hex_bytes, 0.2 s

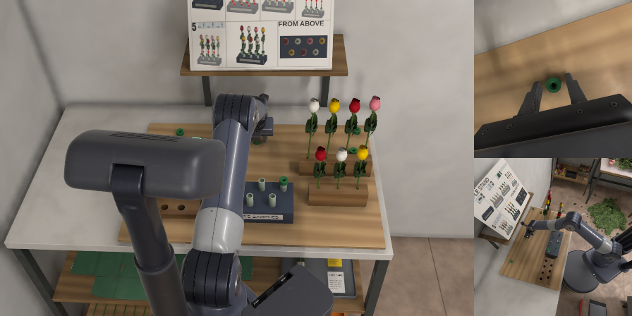R 9 1185 1229, 2 93 37, 100 0 -6, 42. Base. Camera 2014, -3 72 69, 100 5 0

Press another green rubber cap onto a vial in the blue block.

7F780180B8008008009D9800800800
